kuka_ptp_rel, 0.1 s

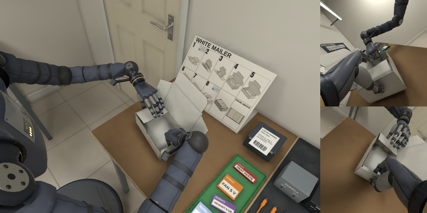R joints 32 28 -25 88 71 -87 -61, 520 -157 842, 2 2 -100, 7 100 2, 0, tips 16 37 121, 17 54 121, 6 45 60, -10 43 56, -22 41 51. L joints 39 26 -42 79 108 -65 -73, 525 19 895, -1 -56 -83, 1 83 -56, 96, tips 15 10 123, 21 -105 125, 4 -106 125, -13 -107 121, -28 -105 102. Torso joints 704. Base. Camera 245 -478 1569, 37 55 -75, 84 -55 1

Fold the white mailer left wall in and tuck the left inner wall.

; hold
